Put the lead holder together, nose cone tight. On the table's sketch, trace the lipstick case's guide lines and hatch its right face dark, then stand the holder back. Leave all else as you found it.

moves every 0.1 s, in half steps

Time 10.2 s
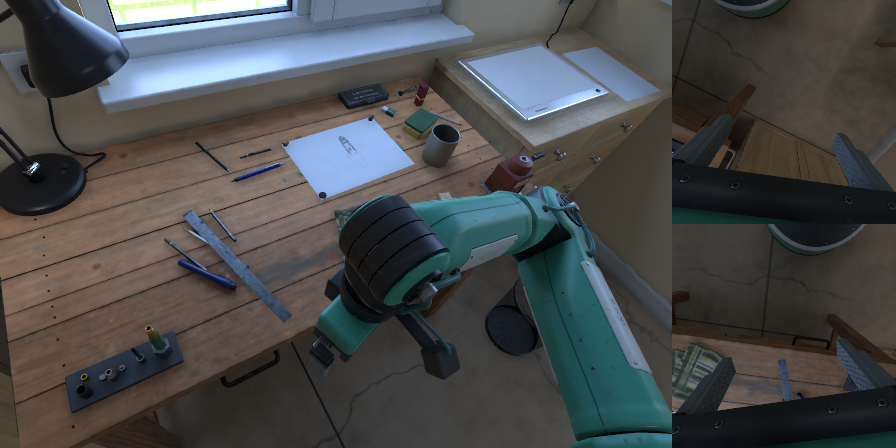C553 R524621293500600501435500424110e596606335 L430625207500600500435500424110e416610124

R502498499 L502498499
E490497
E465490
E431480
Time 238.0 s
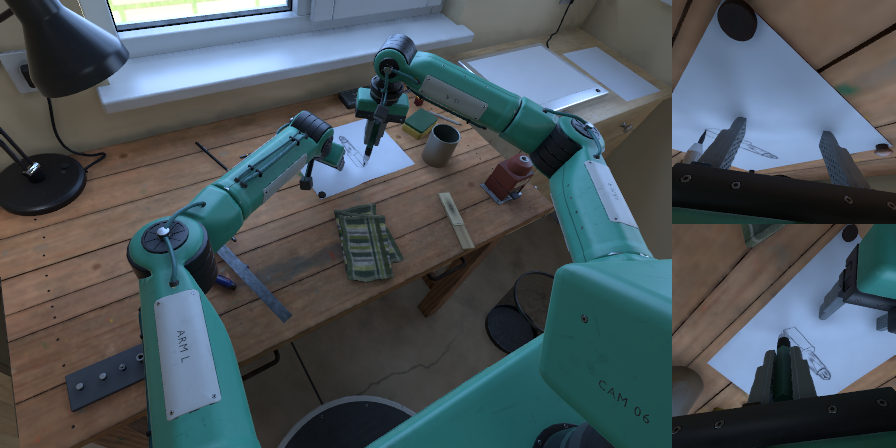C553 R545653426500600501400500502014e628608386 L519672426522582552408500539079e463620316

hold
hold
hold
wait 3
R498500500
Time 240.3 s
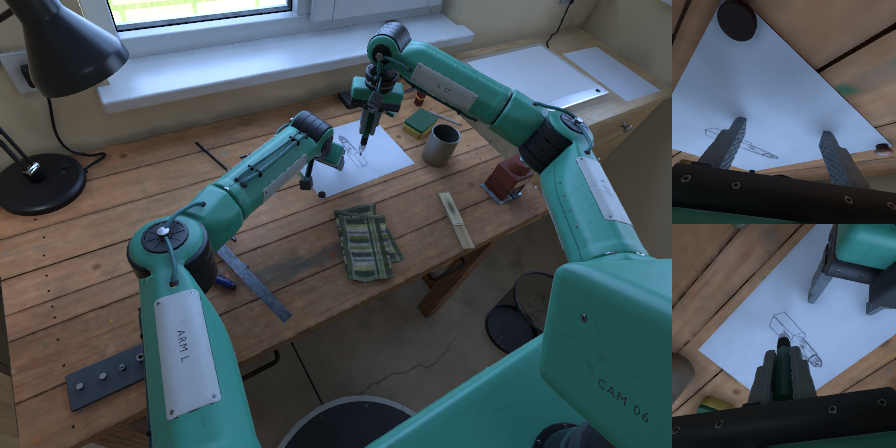C553 R541651433500600500400500502014e622607387 L519672426522582552408500538079e463620316

R489500517
R491500517
R491500519
R489502517
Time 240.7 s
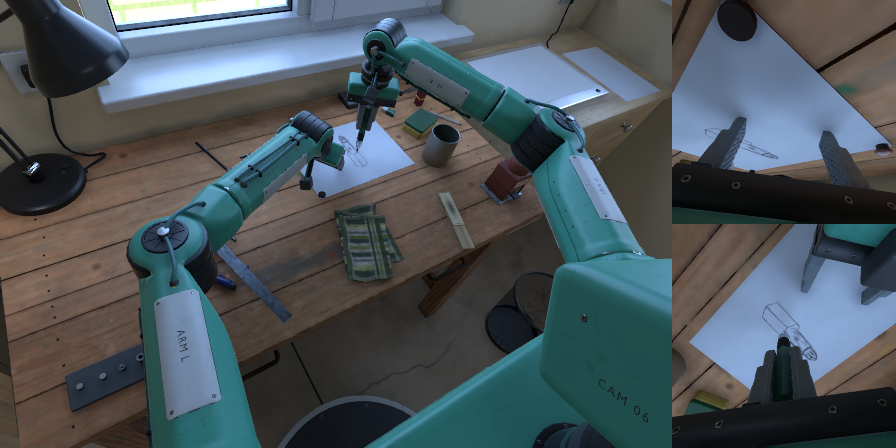C553 R539651437500600500400500502014e618606387 L519672426522582552408500538079e463620316

R490504511
R495504505
hold
hold
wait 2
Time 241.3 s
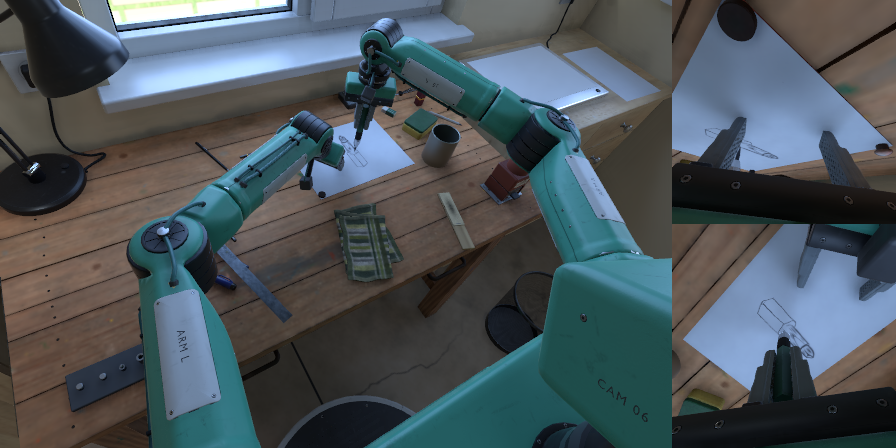C553 R539652439500600501400500502014e615607387 L519672426522582552408500538079e463620316

hold
R500500498
hold
R500500498
R498500500
R500500500
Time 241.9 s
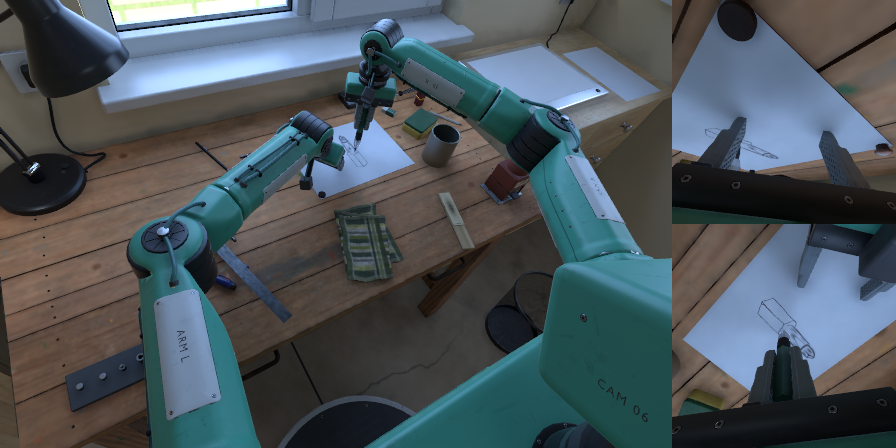C553 R539653439500600501400500502014e615607387 L519672426522582552408500538079e463620316

R500500498
R500500498
R500500498
hold
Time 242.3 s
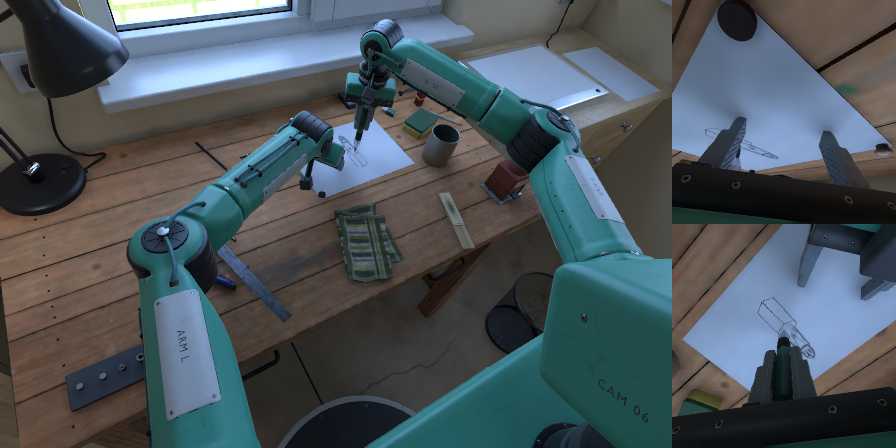C553 R539653439500600501400500502014e616607387 L519672426522582552408500538079e463620316

hold
R499500496
R501500496
R501500494
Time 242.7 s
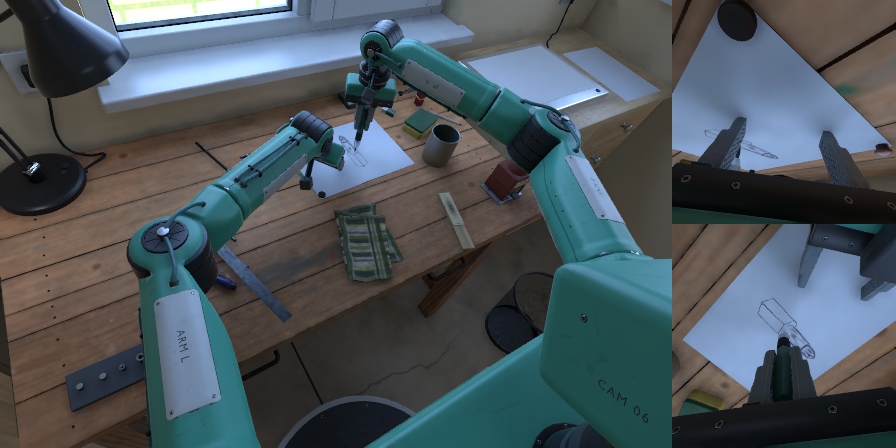C553 R539653438500600501400500502014e616607387 L519672426522582552408500538079e463620316

R503500494
R503500494
R503500494
hold
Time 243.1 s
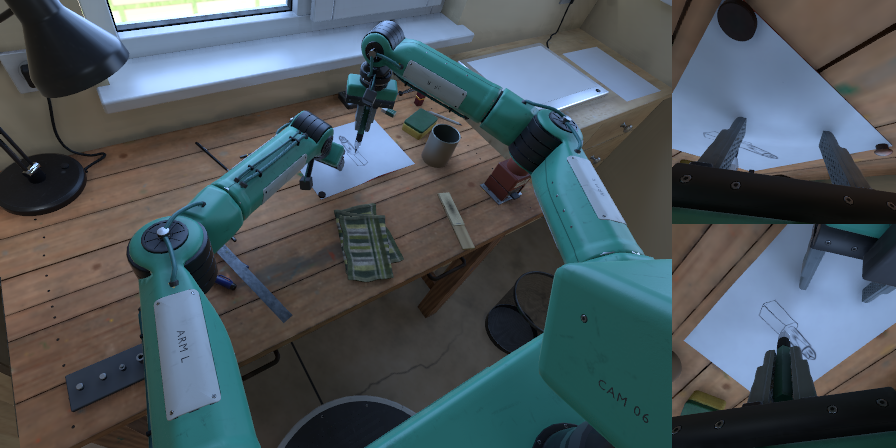C553 R539653438500600501400500502014e617607387 L519672426522582552408500538079e463620316

R501500496
hold
hold
R498500498
R498500500
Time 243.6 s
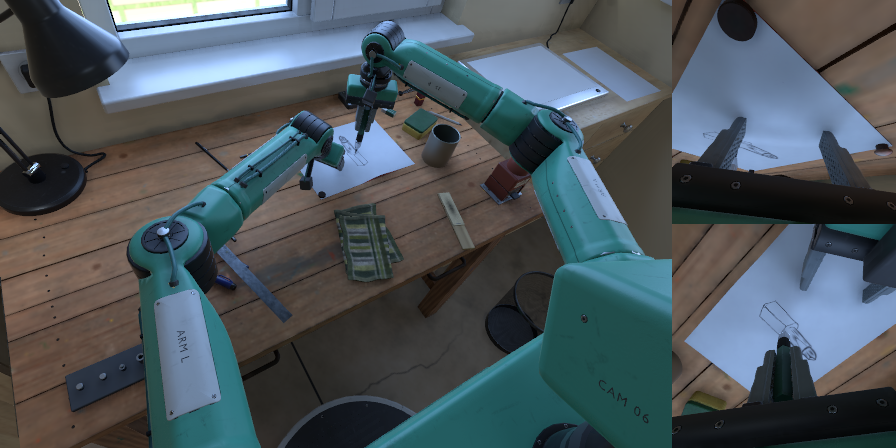C553 R539653437500600501400500502014e617607387 L519672426522582552408500538079e463620316

hold
R498500502
R496500501
R496500501
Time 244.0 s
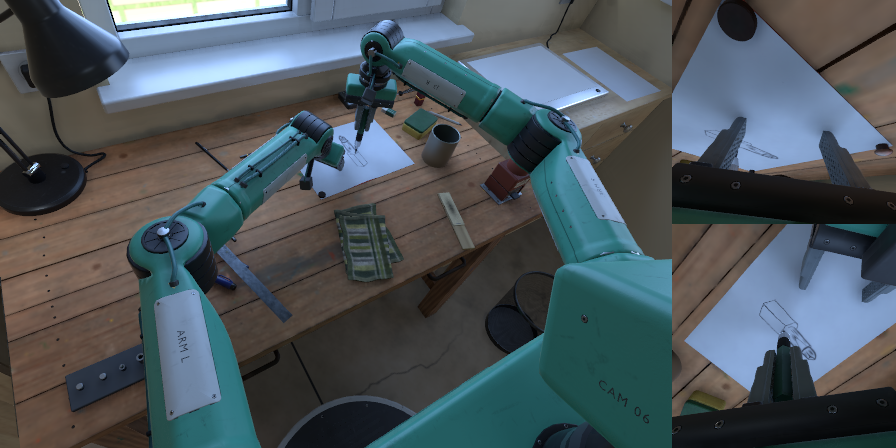C553 R539653438501600500400501502014e616607387 L519672426522582552408500538079e463620316

R496500501
hold
R496500501
hold
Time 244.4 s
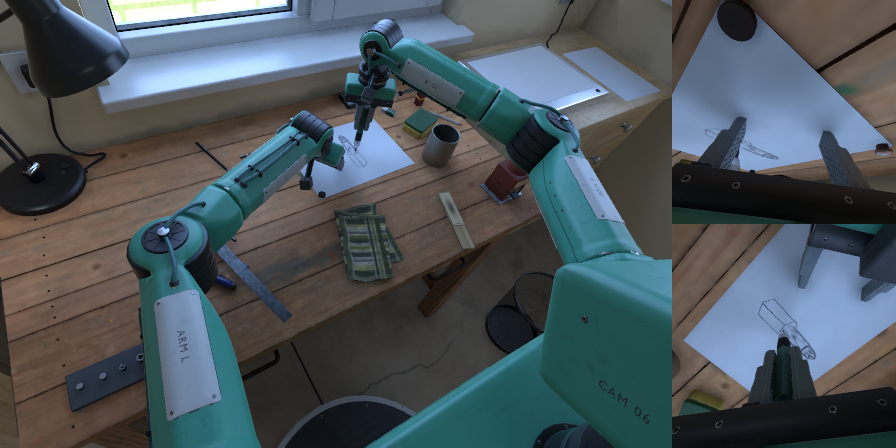C553 R539653439501600500400501502014e615607387 L519672426522582553408500538079e463620316

hold
R498500500
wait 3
R500502500
R502502500
R502502502
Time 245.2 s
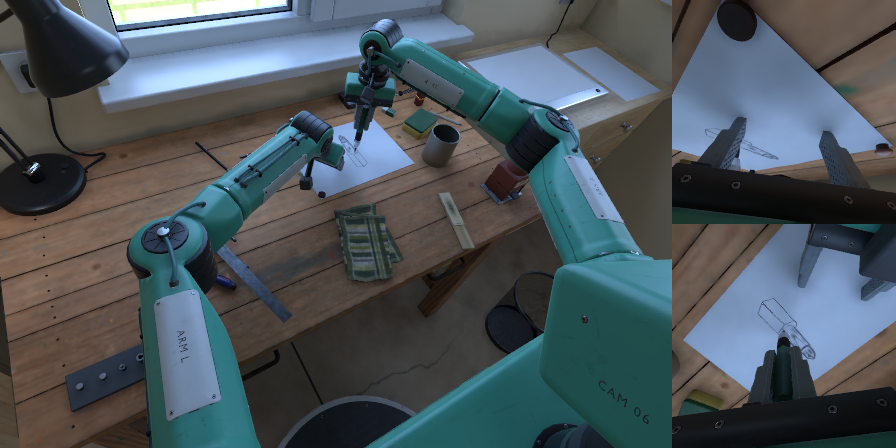C553 R539653439501600500400501502014e615607387 L519672426522582553408500538079e463620316

R502502502
R502502502
R502502502
R502502502
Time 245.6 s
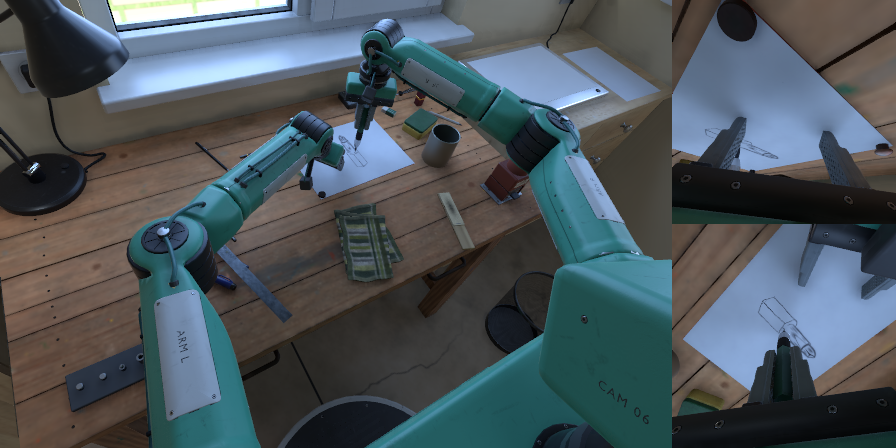C553 R539653439500600500400500502014e615607387 L519672426522582553408500538079e463620316

hold
hold
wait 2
R502500498
hold
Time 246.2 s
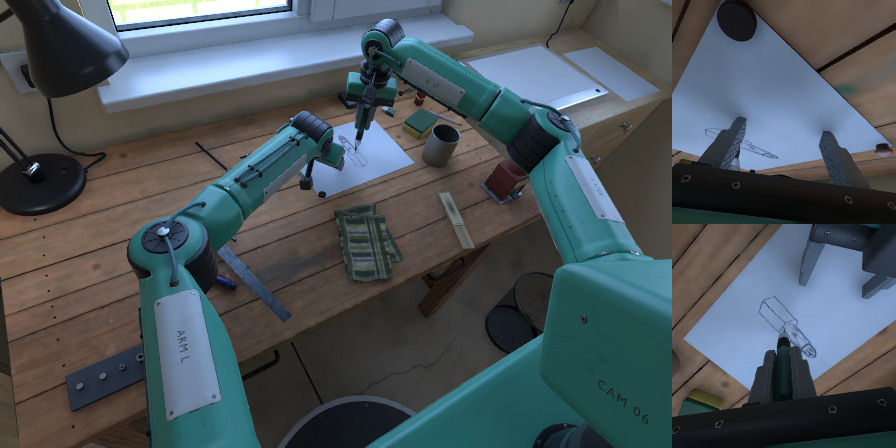C553 R539653439500600500400500502014e616607387 L519672426522582553408500538079e463620316

R503502496
hold
hold
R502502498
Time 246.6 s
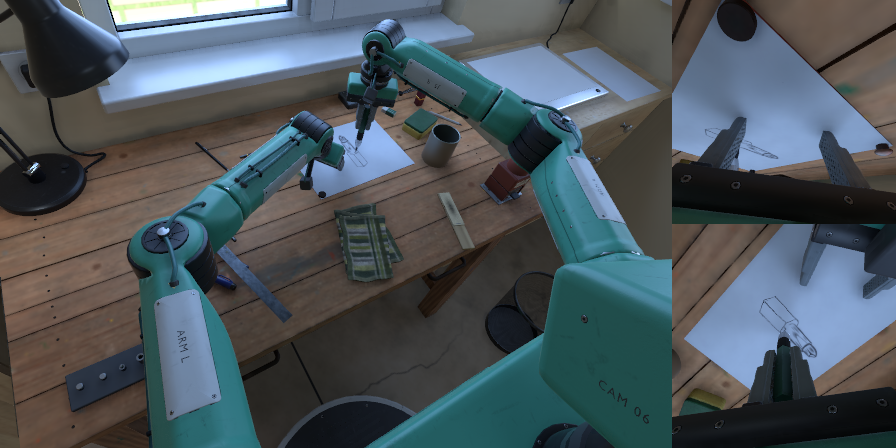C553 R540653439500600501400500502014e616607387 L519672426522582553408500538079e463620316

hold
hold
R501502496
hold
R503502494
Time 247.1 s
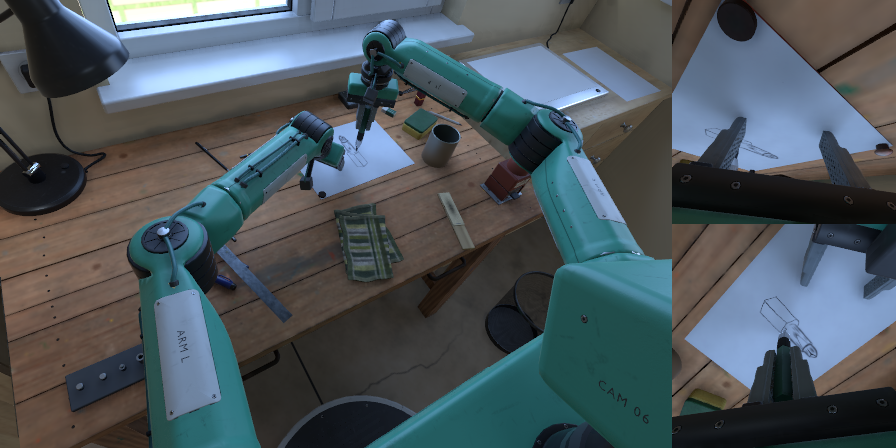C553 R540653439500600501400500502014e617607387 L519672426522582553408500538079e463620316

hold
R503502494
hold
R503502496
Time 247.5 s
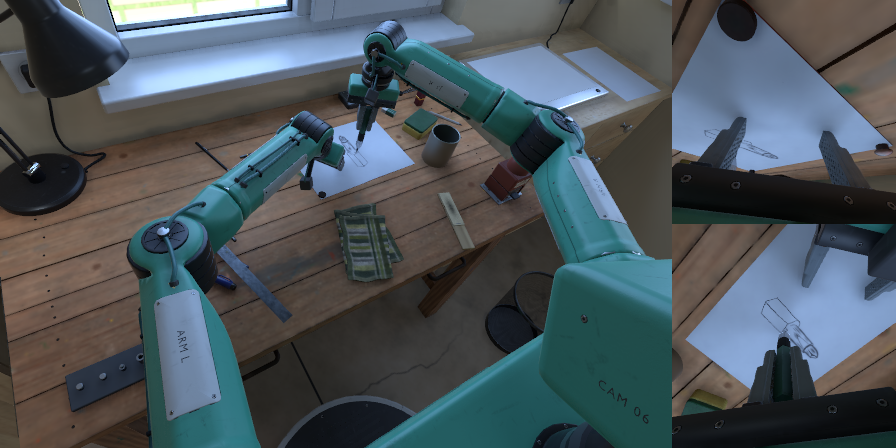C553 R540653438500600501400500502014e618607387 L519672426522582553408500538079e463620316

hold
hold
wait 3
R498500498
hold
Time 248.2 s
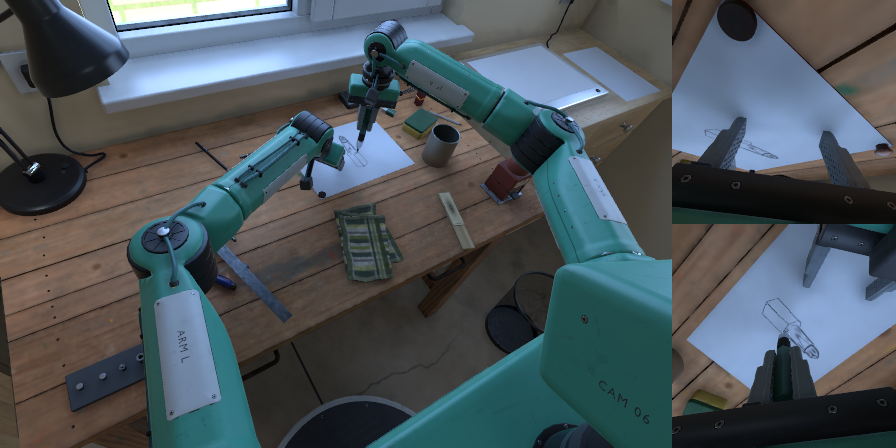C553 R540653438500600501400500502014e618607387 L519672426522582552408500538079e463620316

R498498500
R498494498
R500494498
R500492498
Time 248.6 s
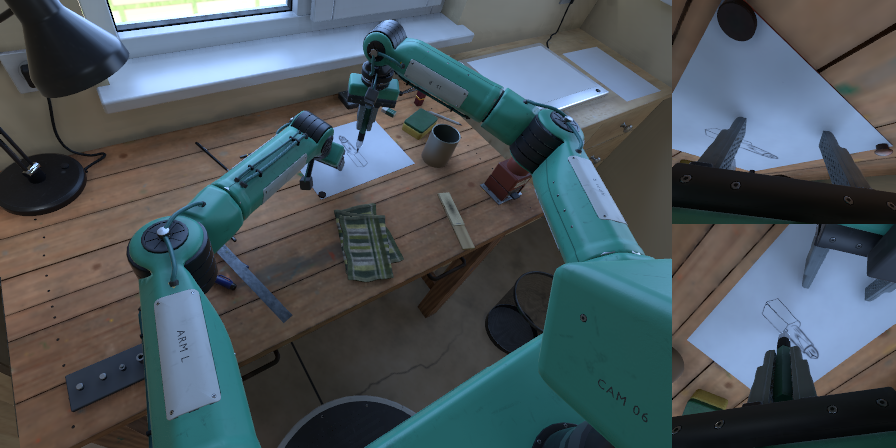C553 R540653438500600501400500502014e617607387 L519672426522582552408500538079e463620316

R498494498
R494494497
R493496495
R495498495
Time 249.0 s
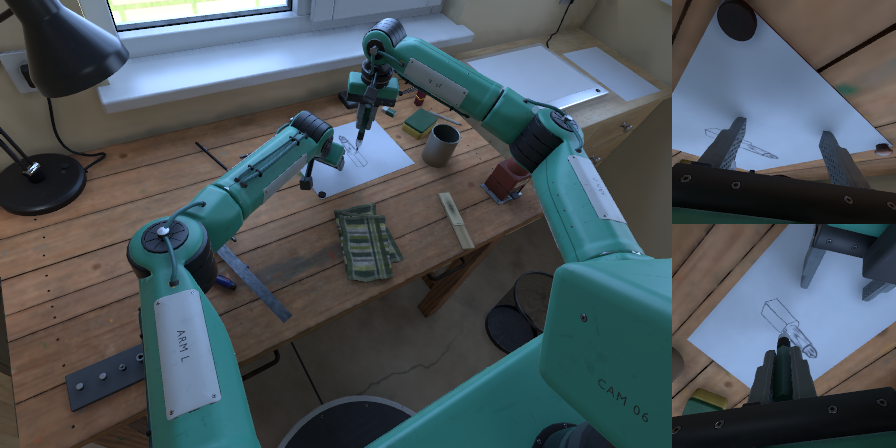C553 R540652438500600500400500502014e617606387 L519672426522582552408500538079e463620316

hold
R498500498
R500500498
hold
hold
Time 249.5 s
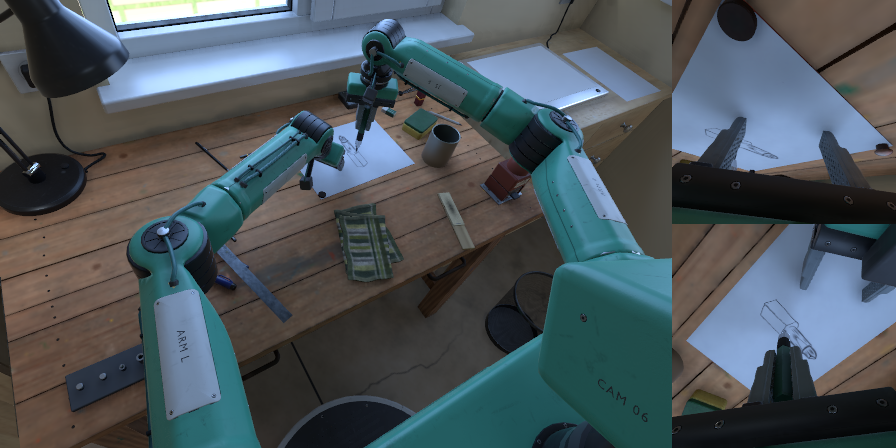C553 R540652438500600501400500502014e617607387 L519672426522582552408500538079e463620316

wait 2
R498500498
R500502498
R500502498
R500502498
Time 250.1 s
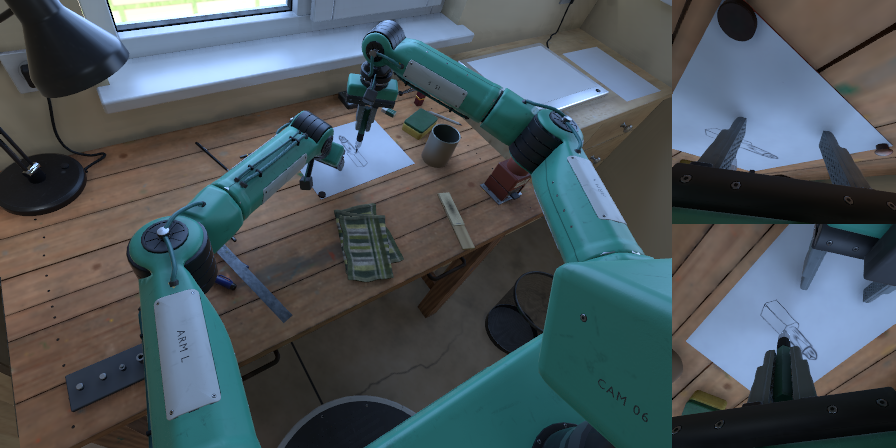C553 R540653438500600501400500502014e617607387 L519672426522582552408500538079e463620316

R500502498
hold
R500502498
hold
hold
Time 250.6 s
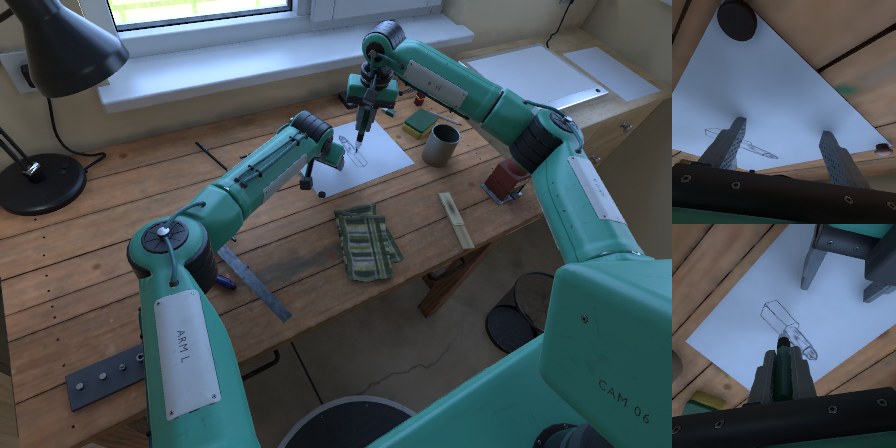C553 R540653438500600501400500502014e617607387 L519672426522582553408500538079e463620316

R498502500
hold
R498502502
hold
